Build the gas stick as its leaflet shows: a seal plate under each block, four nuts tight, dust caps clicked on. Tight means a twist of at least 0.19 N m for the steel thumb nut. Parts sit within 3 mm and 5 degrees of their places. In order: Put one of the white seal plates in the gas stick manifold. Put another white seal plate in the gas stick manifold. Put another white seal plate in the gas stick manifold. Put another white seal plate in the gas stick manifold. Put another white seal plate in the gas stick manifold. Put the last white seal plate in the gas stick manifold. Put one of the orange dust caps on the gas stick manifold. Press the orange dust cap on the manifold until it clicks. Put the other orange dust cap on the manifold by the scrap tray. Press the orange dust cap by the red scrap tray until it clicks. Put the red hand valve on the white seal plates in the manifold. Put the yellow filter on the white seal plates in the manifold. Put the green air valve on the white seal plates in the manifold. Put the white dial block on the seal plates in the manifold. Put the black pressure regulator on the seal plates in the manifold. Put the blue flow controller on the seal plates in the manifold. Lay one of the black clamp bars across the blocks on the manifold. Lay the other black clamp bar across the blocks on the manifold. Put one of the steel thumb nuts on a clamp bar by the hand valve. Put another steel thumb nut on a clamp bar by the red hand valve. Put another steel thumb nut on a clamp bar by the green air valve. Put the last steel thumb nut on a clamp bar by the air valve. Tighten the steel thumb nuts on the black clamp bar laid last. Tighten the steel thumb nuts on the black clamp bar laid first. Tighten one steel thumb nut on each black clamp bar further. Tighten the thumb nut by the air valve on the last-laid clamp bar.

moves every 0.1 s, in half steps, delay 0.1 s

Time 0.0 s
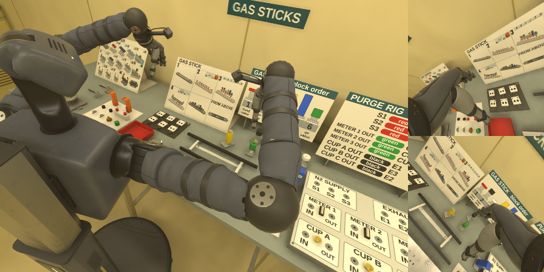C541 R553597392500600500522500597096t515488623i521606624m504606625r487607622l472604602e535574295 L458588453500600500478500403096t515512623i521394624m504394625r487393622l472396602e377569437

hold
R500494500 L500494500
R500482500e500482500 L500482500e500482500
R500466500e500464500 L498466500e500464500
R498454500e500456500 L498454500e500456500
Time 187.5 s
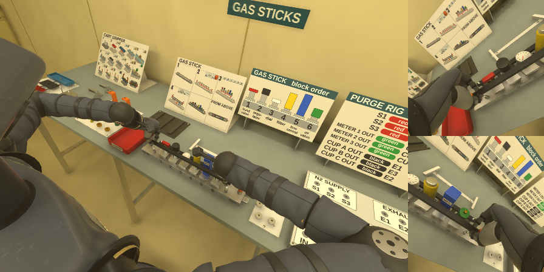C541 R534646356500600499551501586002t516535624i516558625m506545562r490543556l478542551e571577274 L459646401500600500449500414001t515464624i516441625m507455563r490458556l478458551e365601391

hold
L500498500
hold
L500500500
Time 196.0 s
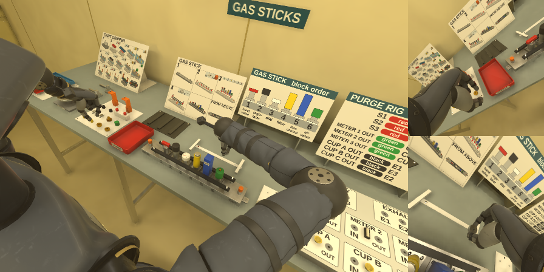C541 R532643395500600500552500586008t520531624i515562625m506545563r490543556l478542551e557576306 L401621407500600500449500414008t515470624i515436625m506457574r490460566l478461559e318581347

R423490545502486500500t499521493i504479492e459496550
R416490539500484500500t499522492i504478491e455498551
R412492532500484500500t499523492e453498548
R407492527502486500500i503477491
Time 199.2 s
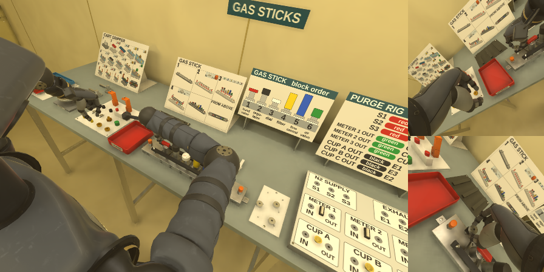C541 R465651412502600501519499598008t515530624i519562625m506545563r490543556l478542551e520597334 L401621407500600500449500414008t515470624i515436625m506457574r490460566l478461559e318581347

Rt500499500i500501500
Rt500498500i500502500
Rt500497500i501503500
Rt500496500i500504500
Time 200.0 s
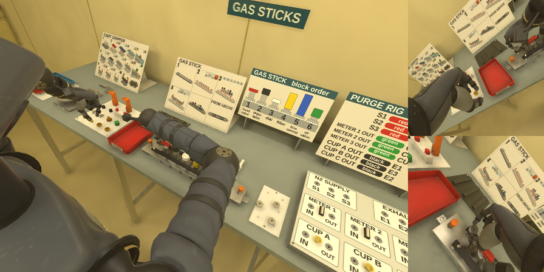C541 R465652412502600501519499598016t515525624i519568626m506544563r490543556l478542551e520598334 L401621407500600500449500414008t515470624i515436625m506457574r490460566l478461559e318581347

R506450499t500497501i497503500m500500506l501498505
R521440499m500500505r500500504l500500503
R542446498m500500502r500500502l500500503
R568468498m500500502r500500502e551480477
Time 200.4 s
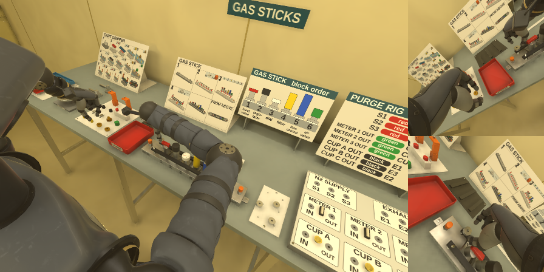C541 R468642412502600501519498598020t515522625i515571626m506543573r490541563l478539557e524592333 L401621407501600500449500414008t515470624i515436625m506457574r490460566l478461559e318581347

R591492498e561492470
R604508497l500500502e565504462
R610514498m500501501r500499501e564506458
R608518496e560504457
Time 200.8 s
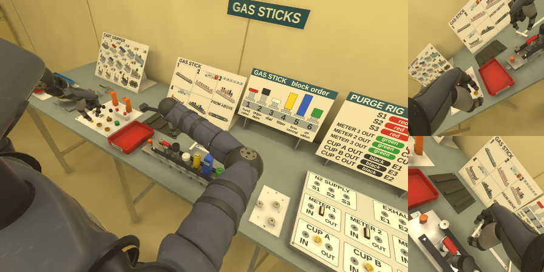C541 R488640412502600501519498598021t515522625i515571626m506543573r490541565l478539559e538592325 L401621407501600500449500414008t515470624i515436625m506457574r490460566l478461559e318581347

R609518494
R605516491500500502500
R601516483
R596518476
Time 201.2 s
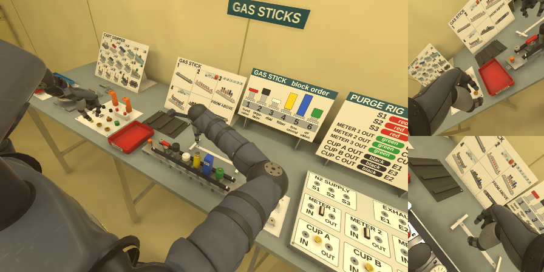C541 R511644410501600501519499598021t515522625i515571626m506544574r490540566l478539560e550594315 L401621407501600500449500414008t515470624i515436625m506457574r490460566l478461559e318581347

R590516468e546502445
R584516459
R580516452
R574518442
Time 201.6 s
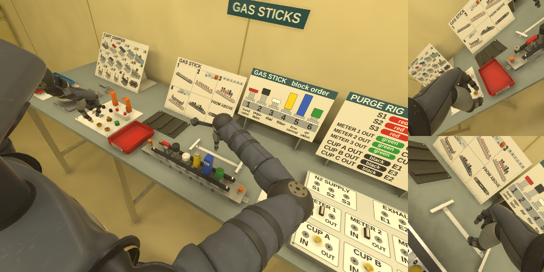C541 R529647404502600501519499598021t515522625i515571626m506544574r490540566l478539560e557595306 L401621407501600500449500414008t515470624i515436625m506457574r490460566l478461559e318581347

R569516435
R563516427500500502500
R559518418e535496414
R553516410
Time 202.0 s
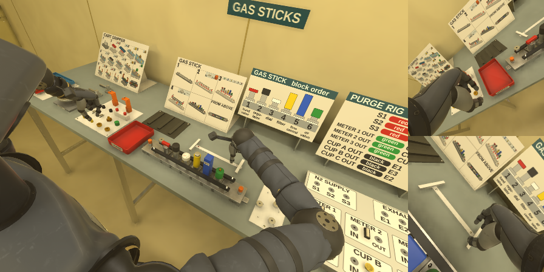C541 R546652388501600501519499598021t515522625i515571626m506544574r490540566l478539560e568596285 L401621407501600500449500414008t515470624i515436625m506457574r490460566l478461559e318581347

R548516405
R547518402498500501500
R547516402
R547516402
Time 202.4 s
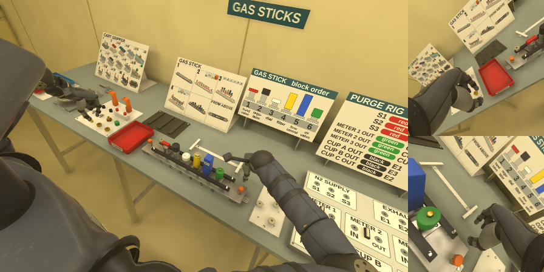C541 R557655367501600501519499598021t515522625i515571626m506544574r490540566l478539560e573596263 L401621407501600500449500414008t515470624i515436625m506457574r490460566l478461559e318581347

R544516406
R535514424
R525510448
R512506474
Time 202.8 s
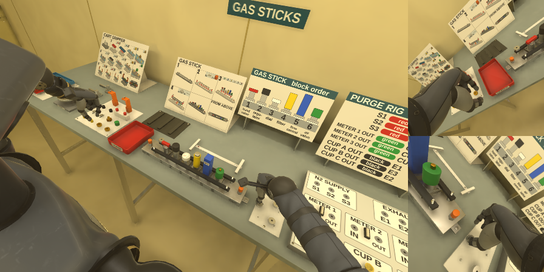C541 R566658349501600501519499598021t515522625i515571626m506544574r490540566l478539560e572594246 L401621407501600500449500414008t515470624i515436625m506457574r490460566l478461559e318581347

R504502493
hold
hold
R500510500500500502500
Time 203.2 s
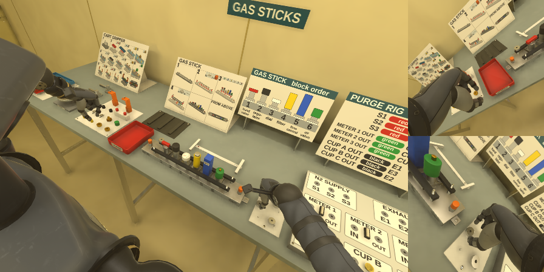C541 R567659347501600500519500598021t515522625i515571626m506544574r490540566l478539560e572594245 L401621407500600500449500414008t515470624i515436625m506457574r490460566l478461559e318581347

R500522500
R500526500
R500522500
R500514498
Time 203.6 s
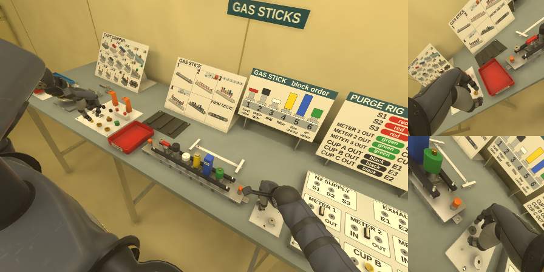C541 R567663347500600500519500598021t515522625i515571626m506544574r490540566l478539560e572595245 L401621407500600500449500414008t515470624i515436625m506457574r490460566l478461559e318581347

hold
hold
Rt500506500i500495500
Rt500507500
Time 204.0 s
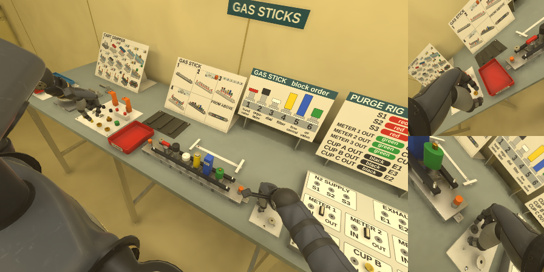C541 R567664346500600500519500598021t515522625i515571626m506544574r490540566l478539560e572596245 L401621407500600500449500414008t515470624i515436625m506457574r490460566l478461559e318581347

Ri500494500
Rt500506500i500494500
Rt500501499i500498499
Rt501511497i501489497m500500499r500500499l501500499
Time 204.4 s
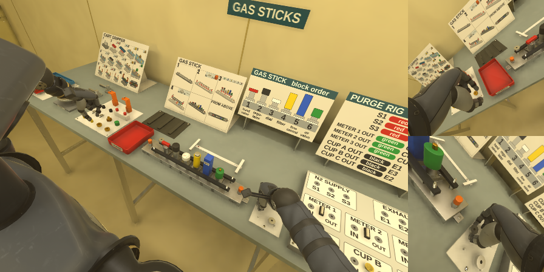C541 R567664346500600500519500598010t515529625i515565626m506544574r490540566l478539560e572596245 L401621407500600500449500414008t515470624i515436625m506457574r490460566l478461559e318581347

Rt503523492i504478492m500500497r500500497l501500497
Rt504533486i506469486
R500496500t504533485i506469485m500500497r500500497l501500497
R498476500t504533485i505469485m500500497r500500497l501500497e501486496
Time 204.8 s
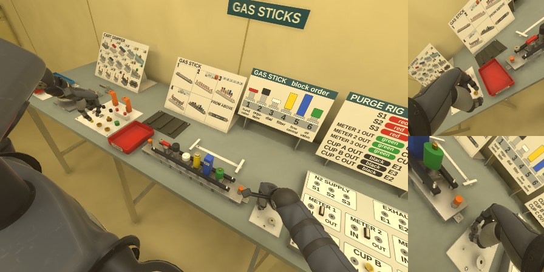C541 R567664346500600500519500598007t515531624i515563625m507544571r490540563l479539557e572596245 L401621407500600500449500414008t515470624i515436625m506457574r490460566l478461559e318581347

R496452501500498500500t504532486m500500497e501480494
R484438500t503530487i505470487m500500497r500500497l500500498e501478494
R466438496500498500500t503528488i504472488m500500497r500501497l500500498
R442452494500494500500t503526490i503474489m500500497l500500498
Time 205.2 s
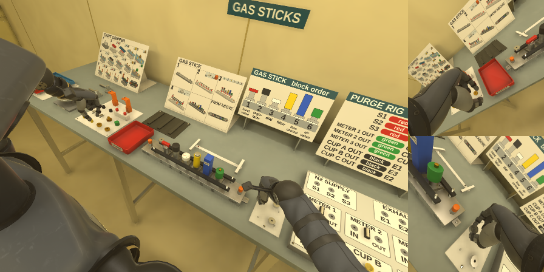C541 R564654346500600500518500598007t514532624i517563625m507544568r490540560l479539554e572592244 L401621407500600500449500414008t515470624i515436625m506457574r490460566l478461559e318581347

R421472493500492500500t504524491i502476490m500500497r500501498l500501498
R407486494500492500500t506522492m500500497
R399494494498492500500t509525490i497474488r499501498
R395498493498490501500t510525490m500501498l500501499
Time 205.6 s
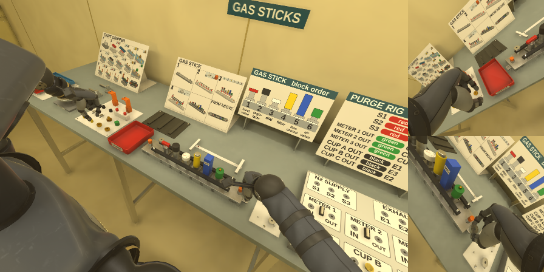C541 R546648345500600500512500599007t512532624i519563625m507544564r491541557l479540552e572591245 L401621407500600500449500414008t515470624i515436625m506457574r490460566l478461559e318581347

R395498493500490502500t508524491i500476490r499501499
R398496496500490500500i498475489r500502499l500501499
R401496501500490500500t508526490e500510568
R403498509500490500500t504525491i502477491e499508580
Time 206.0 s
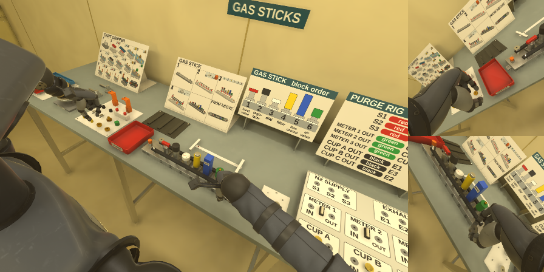C541 R521647344500600500504500600008t517531624i522563626m507545563r490543556l478541551e573594258 L401621407500600500449500414008t515470624i515436625m506457574r490460566l478461559e318581347

R407498517500490502500i498476490e490514590
R412498524500492502500t505527489i500473488
R416496531500492500500t503525490i504477491
R420496540500490500500t501522492i504479492
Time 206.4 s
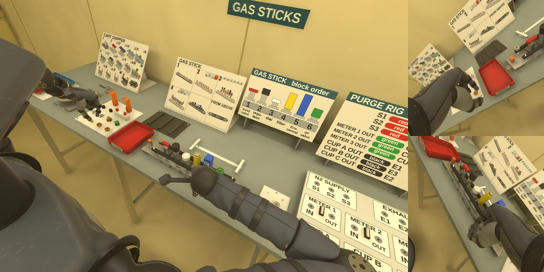C541 R501647349500600500497500600008t520531624i515563625m507545563r490543556l478541551e570598279 L401621407500600500449500414008t515470624i515436625m506457574r490460566l478461559e318581347

R423496547500490500500t499521493i503481493
R429498557500490500500e456504596
R433498564500490500500t498520493e453498590
R437496571500492500500e451498583
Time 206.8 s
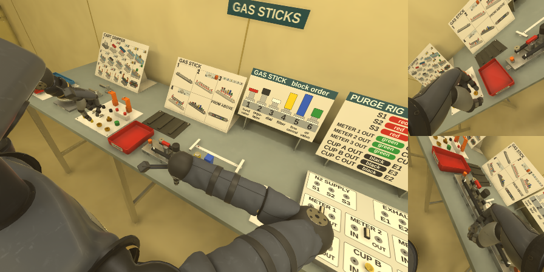C541 R485646361500600499490501599008t519531624i515563625m507545563r490543556l478541551e560599300 L401621407500600500449500414008t515470624i515436625m506457574r490460566l478461559e318581347

R440496578502492500500e447502575
R443496583502490500500e444496571
R446496588502490500500
R447496590502490500500i504479492
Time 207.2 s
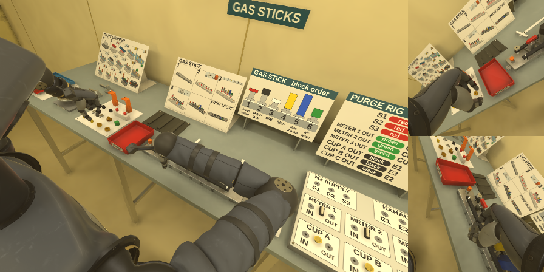C541 R472646379500600499483501599008t518531624i515563625m507545563r490543556l478541551e548599316 L401621407500600500449500414008t515470624i515436625m506457574r490460566l478461559e318581347

R447496590502490500500
R448496588502492500500
R451498581502492500500t499521492
R468508556
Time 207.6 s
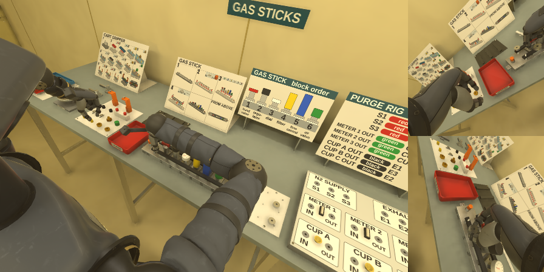C541 R460645398500600499476501597008t517531624i516563625m507545563r490543556l478541551e533599327 L401621407500600500449500414008t515470624i515436625m506457574r490460566l478461559e318581347

R485518529502498500500t500522492i503478491
R497514512t502523492i503477491
Rt503524491i503476490
hold
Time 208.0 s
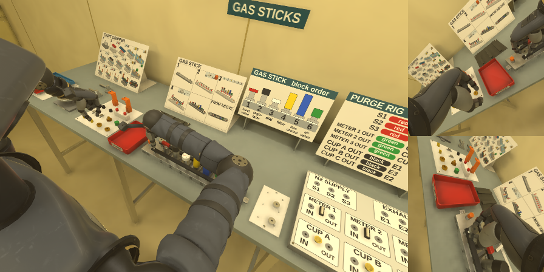C541 R458648402500600500475500597008t515531624i516563625m507545563r490543556l478541551e529600329 L401621407500600500449500414008t515470624i515436625m506457574r490460566l478461559e318581347

Ri504477491
Rt502523491i504478491
R503502497502500500500
R503502495504500501500e509494496
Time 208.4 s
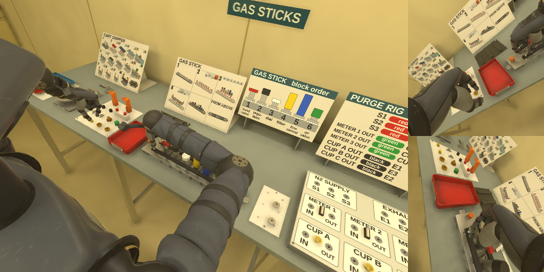C541 R458648402500600500475500597008t515531624i516563625m507545563r490543556l478541551e529600329 L401621407501600500449500414008t515470624i515436625m506457574r490460566l478461559e318581347

R501504496i504476491e504494499
R499506498t503524491i505476490e500502500
R498510500
R500510500t503525491i502474489
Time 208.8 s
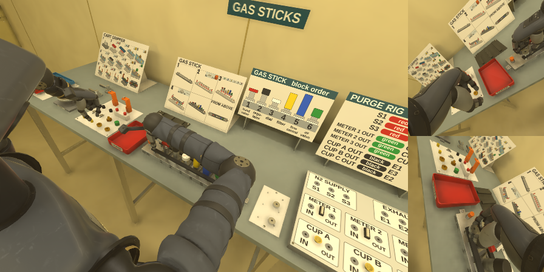C541 R458650401500600502475498597007t513532624i524562625m507545563r490543556l478541551e530600329 L401621407500600500449500414008t515470624i515436625m506457574r490460566l478461559e318581347

Rt507530488i497471486
Rt510531486i497469484
Rt511532486
Rt508530487i505471487
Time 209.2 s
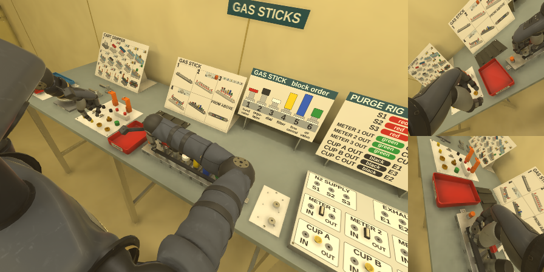C541 R458650401500600501475498597008t516531624i516563625m507545563r490543556l478541551e530601329 L401621407500600500449500414008t515470624i515436625m506457574r490460566l478461559e318581347

Rt505528489i504474489
Rt503526490i504475490
R498504500t502524491i504477491
R500510500t501522492i504478492
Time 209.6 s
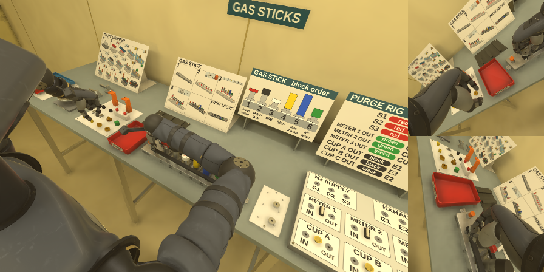C541 R458651401500600501475498597008t518531624i515563625m507545563r490543556l478541551e530601329 L401621407500600500449500414008t515470624i515436625m506457574r490460566l478461559e318581347

R500512498t501511497i502489497
Rt501500500i499500500
Rt500498500i499501500
Rt501497500i500502500
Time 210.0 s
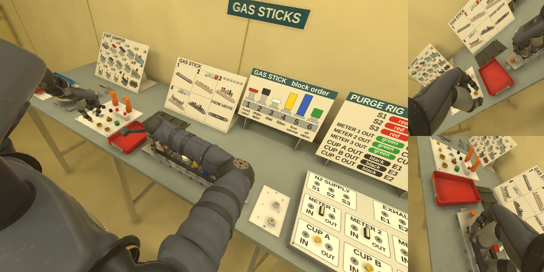C541 R459652401500600502475498597010t518531624i515565626m507545563r490543556l478541551e530602328 L401621407500600500449500414008t515470624i515436625m506457574r490460566l478461559e318581347

Rt500496500i500502500
Rt499494500i500504500m500500502r500499502l500499501
Rt498496500i500504499m500499507r500496504l501498505
Ri500502500m500498507r500499505l501498505
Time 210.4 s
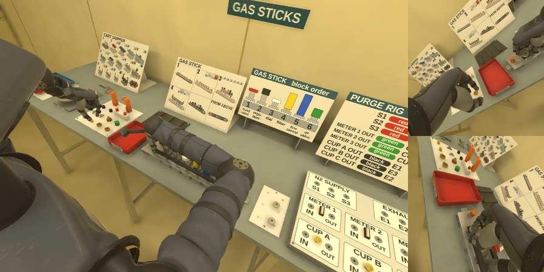C541 R458652401500600501475499597017t517525624i515570625m507545565r490542557l478540552e530602328 L401621407500600500449500414008t515470624i515436625m506457574r490460566l478461559e318581347

R500486500t498499500i500499500m500499508r500499503l501498504
R500462500i500499500r500501505l500500504
R505440497t499500500i500499500m500500502
R511428490500502500500m500500502l500501503
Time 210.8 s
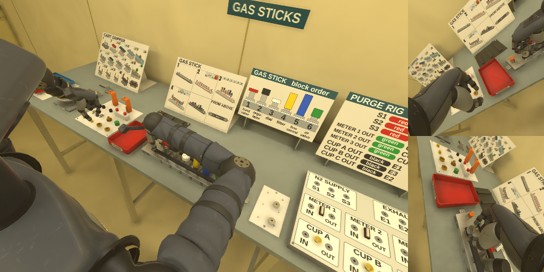C541 R459645401500600502475498597017t515524624i515569625m507543572r490541563l478539558e531598329 L401621407500600500449500414008t515470624i515436625m506457574r490460566l478461559e318581347

R522434479500506500500t500498500i500502500r500500502
R536456463498510500500l501500501e538470480
R550480448498512500500r500499501
R563502435500516500500r500499501
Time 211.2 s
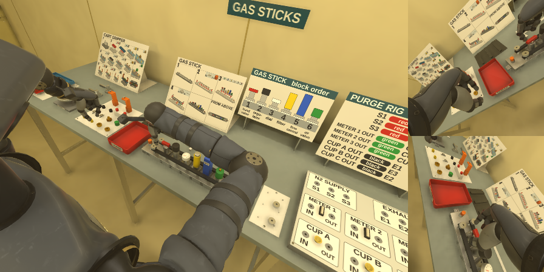C541 R466635393500600501482499598020t515522624i515571625m507543574r490541565l479539560e539593324 L401621407501600500449500414008t515470624i515436625m506457574r490460566l478461559e318581347

R569514426500518500500
R572520425498518500500
R572520425498518500500e562510433
R571522427498518500500e559508428
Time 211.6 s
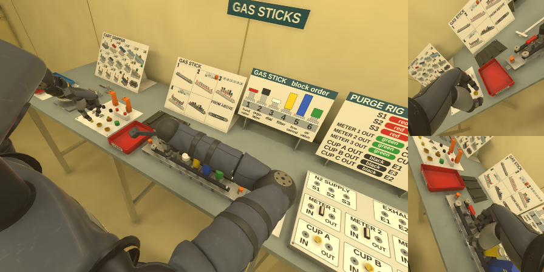C541 R482638377500600502496498600020t515522624i515571625m507543574r490540566l479539560e553596311 L401621407501600500449500414008t515470624i515436625m506457574r490460566l478461559e318581347

R573520429498518500500e556508423
R577522430498518500500e551510418
R580522435498518500500e546506414
R581520439498520500500e543502410
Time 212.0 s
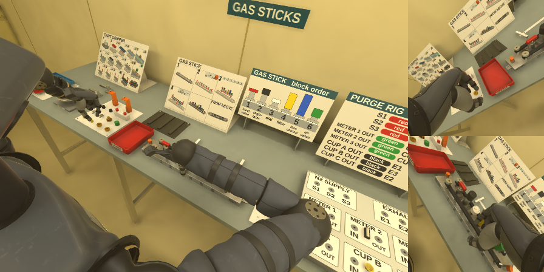C541 R499643362500600501510499600020t515522624i515571625m507543574r490540566l479539560e565597293 L401621407501600500449500414008t515470624i515436625m506457574r490460566l478461559e318581347

R582520442498520500500e538500404
R583520446498518500500
R586520451498518500500
R589518454500518500500
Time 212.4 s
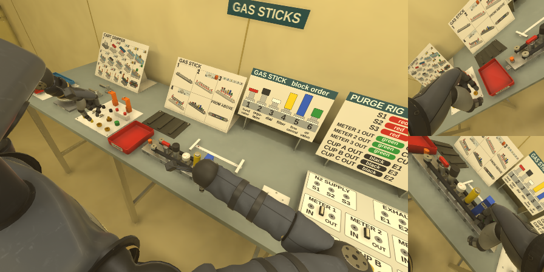C541 R517647350500600501524499597020t515522624i515571625m507543574r490540566l479539560e571598271 L401621407501600500449500414008t515470624i515436625m506457574r490460566l478461559e318581347

R593518457500518500500
R594520459500518500500
R595520464500520500500e498484417
R596520468498520500500e497478427
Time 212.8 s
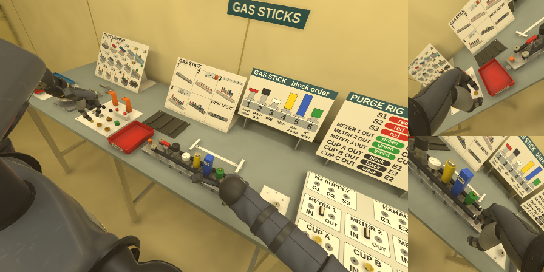C541 R538652341500600501538499593020t515522624i515571625m507543574r490540566l479539560e573595250 L401621407501600500449500414008t515470624i515436625m506457574r490460566l478461559e318581347

R598520470500518500500
R600520469500518500500
R598518468500518500500
R596518470500518500500
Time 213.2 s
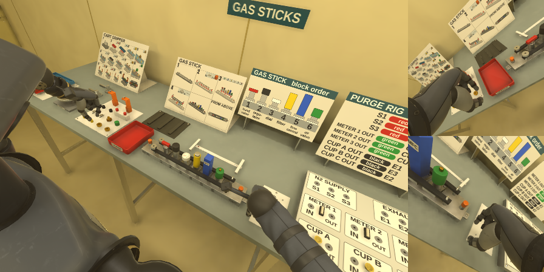C541 R560656335500600500550500587020t515522624i515571625m507543574r490540566l479539560e571592237 L401621407501600500449500414008t515470624i515436625m506457574r490460566l478461559e318581347

R584516475500516500500
R562512480500512500500
R538508489500508500500
R515504496
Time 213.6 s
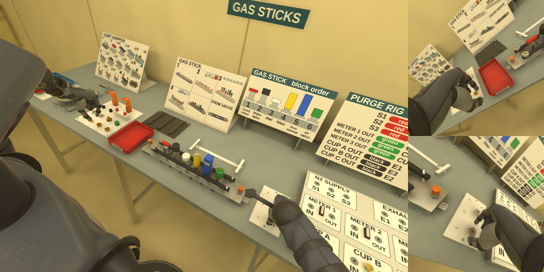C541 R573659331499600500557500582020t515522624i515571625m507543574r490540566l479539560e569591232 L401621407500600500449500414008t515470624i515436625m506457574r490460566l478461559e318581347

R502500499
hold
hold
R500512500
R500524500
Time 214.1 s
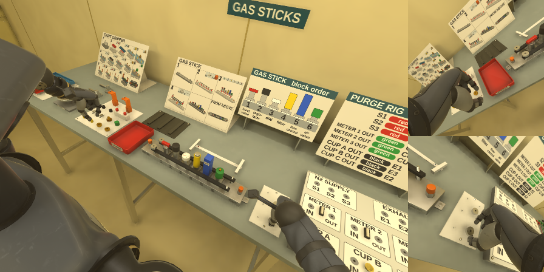C541 R574659330500600501558500581020t515522624i515571625m507543574r490540566l479539560e569592232 L401621407500600500449500414008t515470624i515436625m506457574r490460566l478461559e318581347

R500526500498500500500
R502522500
R500512500
hold
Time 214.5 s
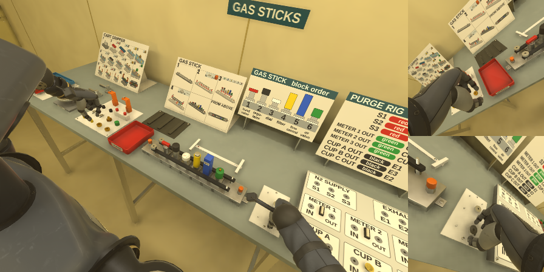C541 R574664330500600499558501581020t515522624i515571625m507543574r490540566l479539560e569593233 L401621407500600500449500414008t515470624i515436625m506457574r490460566l478461559e318581347

hold
Rt500504500i500496500
Rt500507500i500492500
Rt500509499i501492499m500500499r500500499l500500499
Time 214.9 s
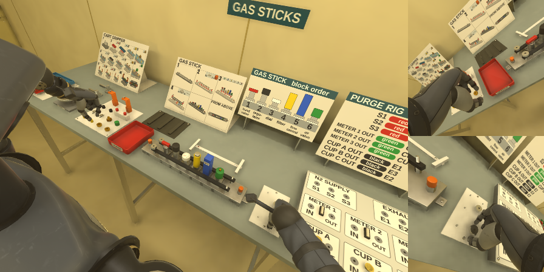C541 R574664330500600500558500581015t515525624i515568625m507543574r490540566l479539560e569593233 L401621407500600500449500414008t515470624i515436625m506457574r490460566l478461559e318581347

Rt500501500i500498500m499500500r499500500l500499500
R500500500t500502499i500497499
Rt501515496i502484495m500500499r500500499l500500499
Rt503528490i505472489m500500497r500500497l501500497
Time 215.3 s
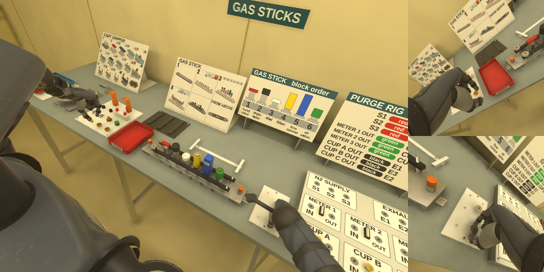C541 R574664330500600500558500581012t515528624i515565625m506543574r489540566l479539560e569593233 L401621407500600500449500414008t515470624i515436625m506457574r490460566l478461559e318581347

Rt504532487i506468486
R500496500t503531487i506470486m500500497r500500497l501501497
R500476502t503532486i506470486m500500497r500500497
R497452503m500500497l500500498
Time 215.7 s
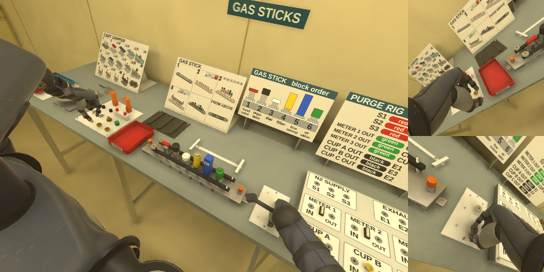C541 R574662331500600500558500581008t517530624i515563625m506543570r490540562l479540556e569592233 L401621407500600500449500414008t515470624i515436625m506457574r490460566l478461559e318581347

R484442517500498498500i506469486m500500497r500500497l500500498
R469442534500496498500
R452454554500492500500t502531487m500500497r500501497l500501498e514498553
R440468570500490502500t501529488i506470486m500500497l500501498
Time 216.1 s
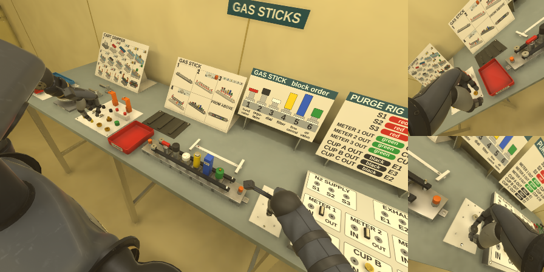C541 R570651336501600500556499583007t517531623i515563625m506543567r490540559l479540554e570591235 L401621407500600500449500414008t515470624i515436625m506457574r490460566l478461559e318581347

R432476576500490500500t501528489i506471487r500501498l500501498
R430478576500490500500t500526490i505473488m500501498
R432476576500490500500t501525491i505474489r500501499l500501499
R434478577500490500500t501524491e499500598
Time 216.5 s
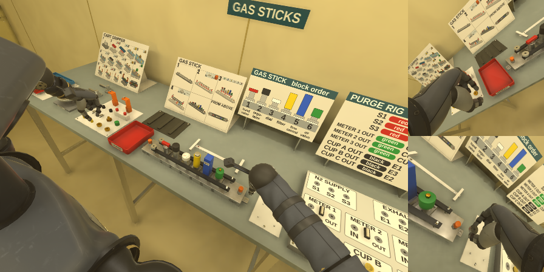C541 R553645354500600500549500587008t516531624i515563625m506544563r490541557l478541552e573594258 L401621407500600500449500414008t515470624i515436625m506457574r490460566l478461559e318581347

R437486571500490500500t501524491i505475490m500501499r500501499
R446498559500492500500t501523491i505476490r500502499
R467516535500494500500
R486528513t502525490i502473488
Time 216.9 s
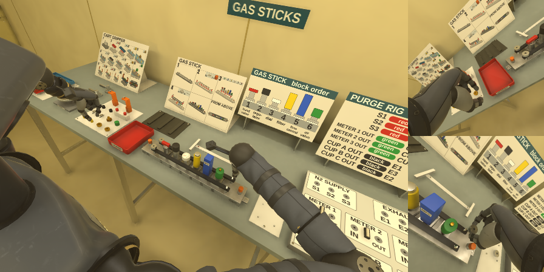C541 R542644366500600500544500590008t514531623i523563626m506545562r490543556l478542551e572594272 L401621407500600500449500414008t515470624i515436625m506457574r490460566l478461559e318581347

R498522501t507529488i495471485
R500508500502500500500t506519492i497482491
Rt507515494i502487494
Rt505489505i497514506m500498512r500497510l501497508
